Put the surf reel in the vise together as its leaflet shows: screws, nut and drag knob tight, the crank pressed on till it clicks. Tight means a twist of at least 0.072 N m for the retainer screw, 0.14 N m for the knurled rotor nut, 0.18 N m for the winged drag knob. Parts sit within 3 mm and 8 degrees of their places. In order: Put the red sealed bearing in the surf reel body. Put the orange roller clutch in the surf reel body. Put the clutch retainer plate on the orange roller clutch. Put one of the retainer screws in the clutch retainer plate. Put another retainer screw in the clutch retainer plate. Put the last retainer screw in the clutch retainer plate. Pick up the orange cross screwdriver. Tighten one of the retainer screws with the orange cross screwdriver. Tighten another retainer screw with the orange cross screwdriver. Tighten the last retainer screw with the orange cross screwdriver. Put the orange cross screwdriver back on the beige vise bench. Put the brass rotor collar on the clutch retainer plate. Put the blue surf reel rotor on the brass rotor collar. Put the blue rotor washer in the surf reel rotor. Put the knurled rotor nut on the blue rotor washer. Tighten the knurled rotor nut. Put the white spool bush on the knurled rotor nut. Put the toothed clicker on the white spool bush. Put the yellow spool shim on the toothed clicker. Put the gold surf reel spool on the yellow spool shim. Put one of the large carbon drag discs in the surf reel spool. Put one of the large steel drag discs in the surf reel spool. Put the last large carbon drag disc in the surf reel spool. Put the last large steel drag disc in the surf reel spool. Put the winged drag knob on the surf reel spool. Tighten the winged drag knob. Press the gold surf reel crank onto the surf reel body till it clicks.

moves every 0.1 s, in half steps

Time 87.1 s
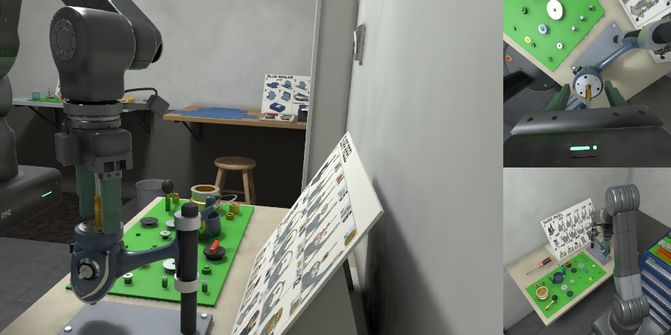C514 R452557386501600500567499426066e409433435

R499486502
R499468502
R500440503
R502414504500500500504
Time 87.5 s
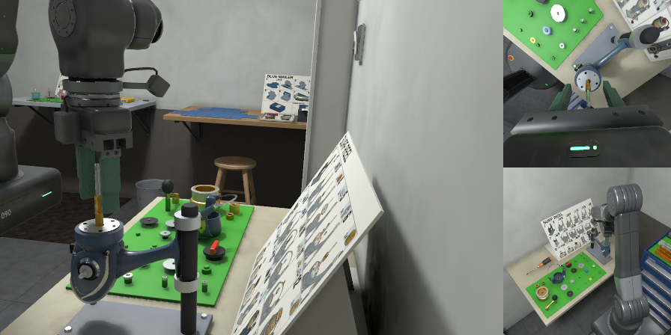C514 R452548386501600500567499426060e405430437

R513416524500510500477
R534446555500524500500
R550486580500534500482
R555526589502536501500
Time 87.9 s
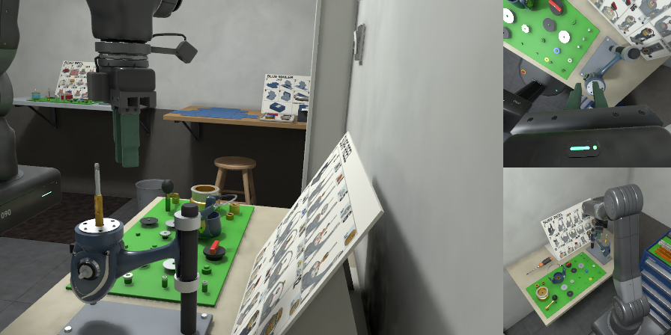C514 R460539398501600500552499414021e402426446

R547560580502532501500
R535586561500526500500
R520600538500516500500
R509608518
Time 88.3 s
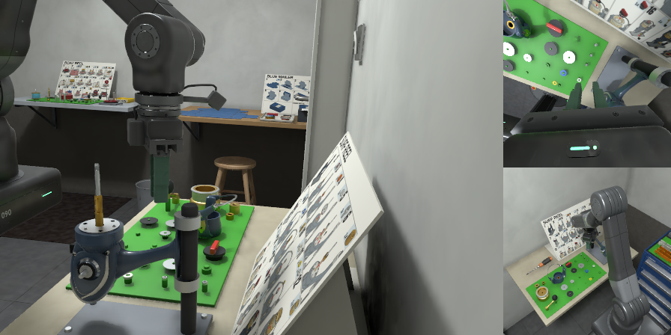C514 R467559410500600500537500407021e414432448

R500604506501502498500
R497590500
R497574500
R497562500
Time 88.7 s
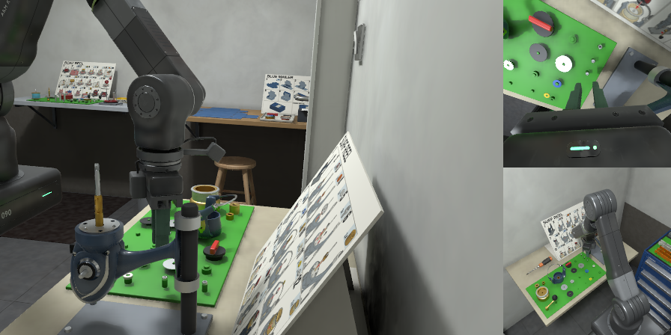C514 R467578410500600500537500407021e426442443

R499546502
R499528502
R496514502
hold
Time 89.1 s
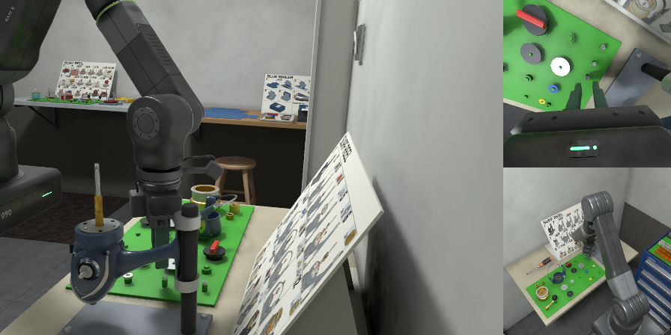C514 R467584410500600500537500407021e430446441

hold
R499500502
hold
hold
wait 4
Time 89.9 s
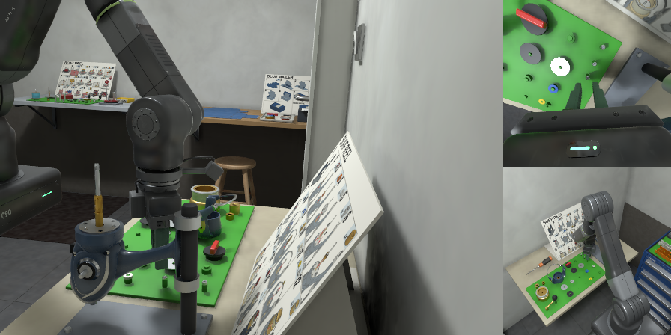C514 R467584410500600500537500407021e431446441

R502506501
R503516503
R500522503
R499522502
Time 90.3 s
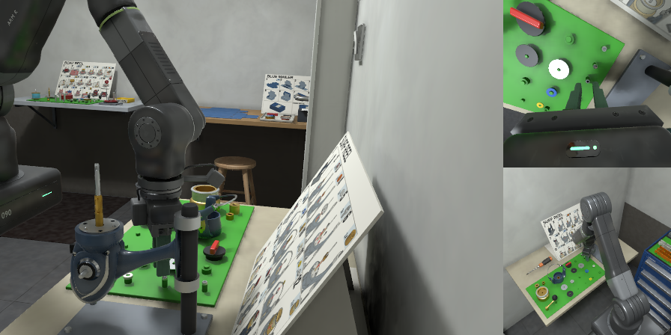C514 R467588410500600500537500407021e433448441

R497518503
R497514503
R499508502
hold
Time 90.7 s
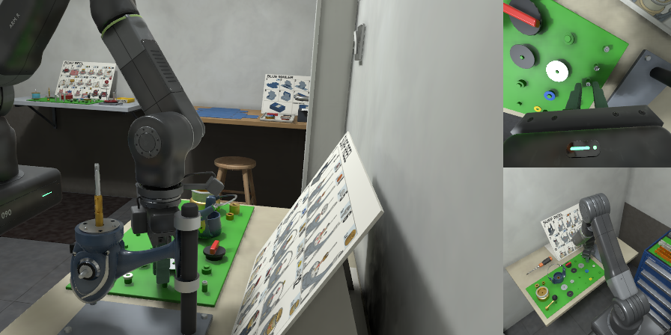C514 R467591410500600500537500407021e435450440

R500500500
R499500502498500499486
hold
R497498500500500500500
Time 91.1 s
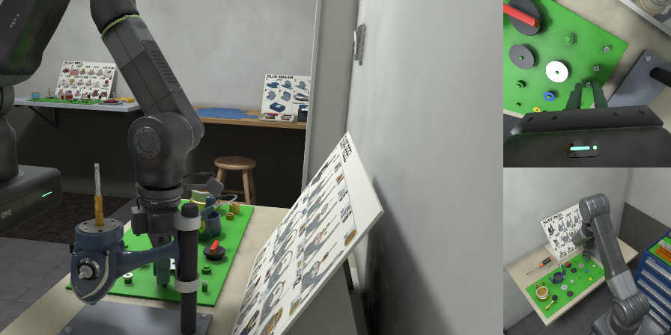C514 R467591410501600500537499407021e435450440

hold
hold
hold
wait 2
R497480503
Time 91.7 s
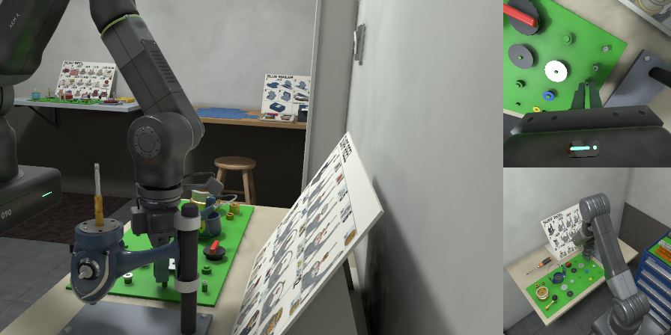C514 R467590410500600500537500407008e435450440

R496458502
R494428498
R491408489500498500500
R481394479500492500500
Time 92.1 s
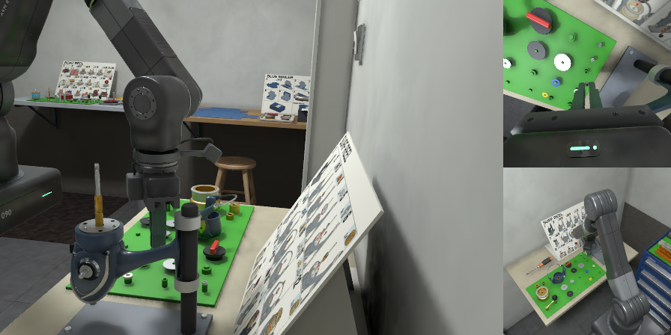C514 R466574408501600500538499408008e426441443

R472388471500486500500
R465386465500482500500
R461386456500482500500
R461386453499482502500
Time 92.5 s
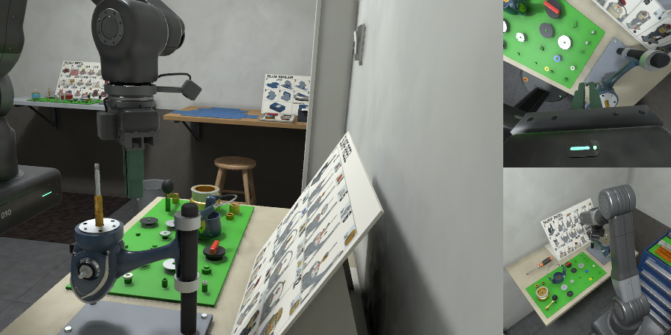C514 R458549400501600500550499413008e408429445

R461388456500482503500
R461388459502482501500
R461392459500482500500
R458414456499482502500
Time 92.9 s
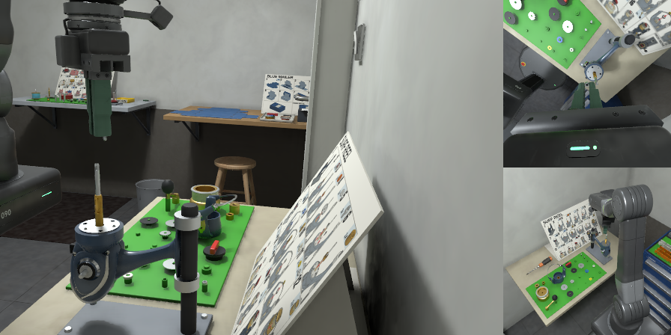C514 R450525390501600500561499421008e393423447

R458452456499482502500
R474524472500488500500
R489588491
R499610502
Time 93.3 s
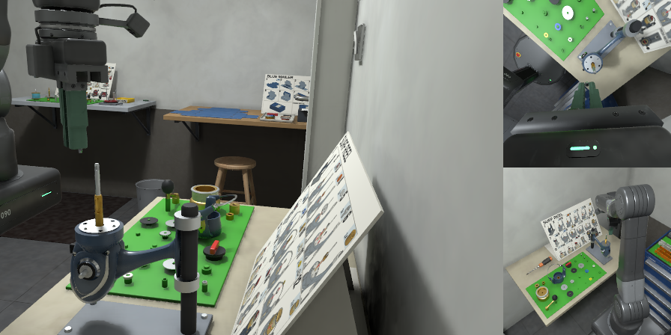C514 R445534385501600500567500425008e393423444

R502602501
R500584500
R498566499
R499540502
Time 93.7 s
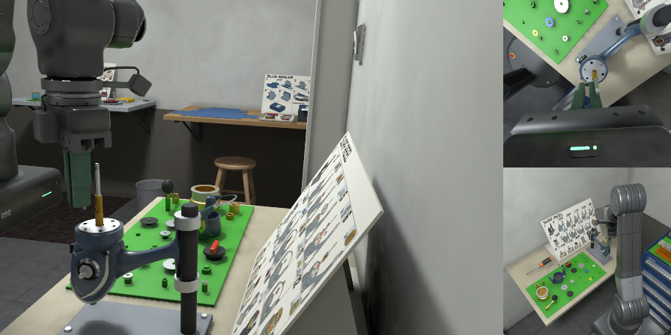C514 R446551385500600500567500425008e402429437

R499520502
R497508503
R497504503
hold
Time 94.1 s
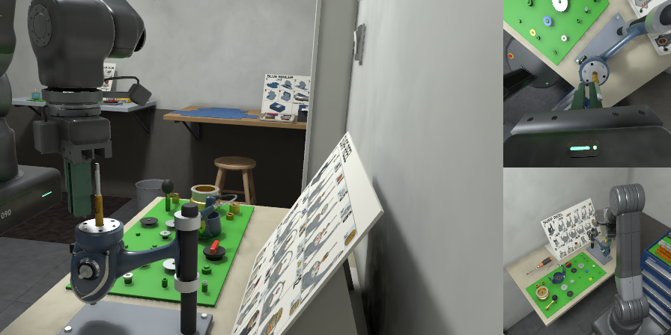C514 R446553385501600500567500425008e404430436

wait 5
R499500502
R500504500
R502506501
R500506503
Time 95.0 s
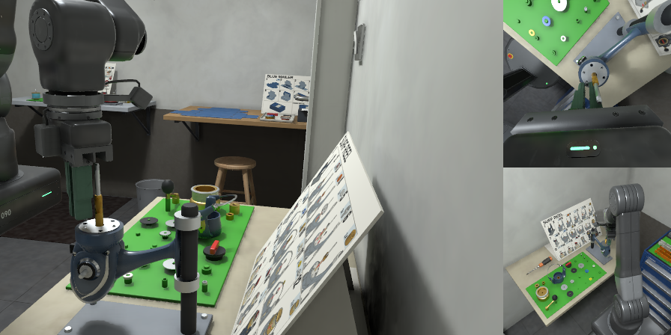C514 R446555385501600500567500425008e404430436

R497506503
R497506503
R499506502
R500506500
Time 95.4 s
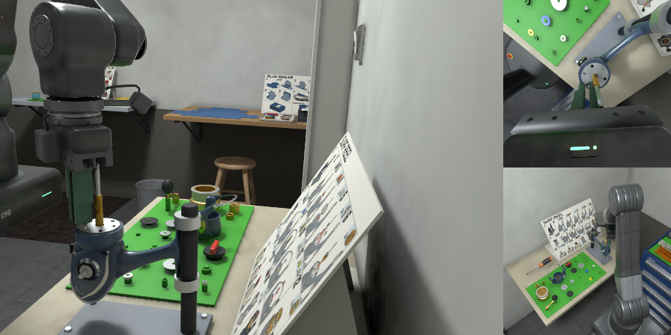C514 R446556385500600500567500425008e405431435

hold
R499498502
hold
hold
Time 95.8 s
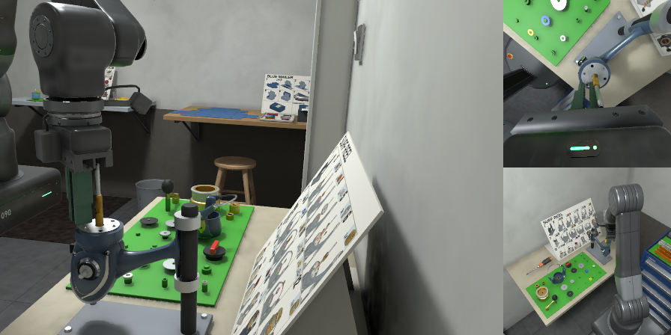C514 R446556385501600500567500425008e405431435

hold
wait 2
R499498502500540500500
R500498503500582500500
R500498503500596500500
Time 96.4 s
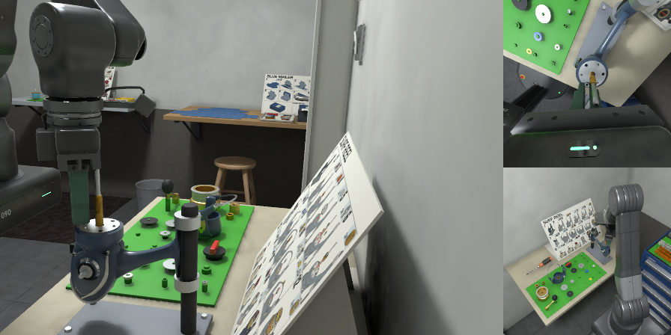C514 R446556385500600500533500406008e405431435

R500498503498598499500
R500498503497598500500
R502498504500598500500
R503498503500598500500
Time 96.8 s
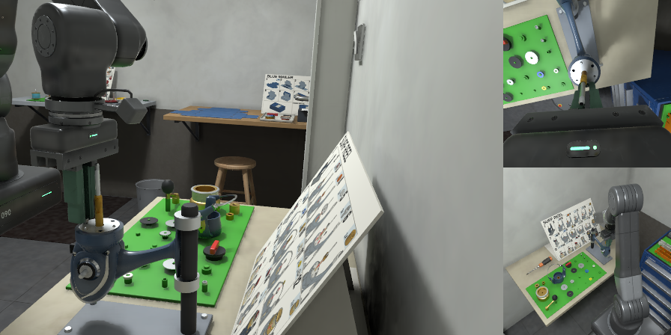C514 R446556386500600500462500408008e405431436

R502498501498598499500
R502500501498598499500
R500500503498590499500
R499500502500556500500
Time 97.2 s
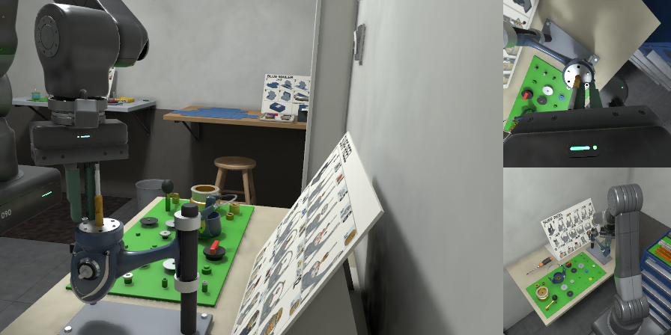C514 R446556387500600500413499451008e405431436

R497500500500522500500
hold
hold
R499498502500500500500
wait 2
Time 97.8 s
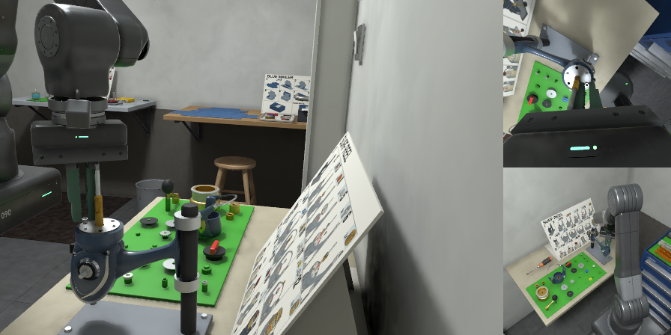C514 R446556387499600500410500456008e405431436

hold
R497498500500500500505
hold
hold
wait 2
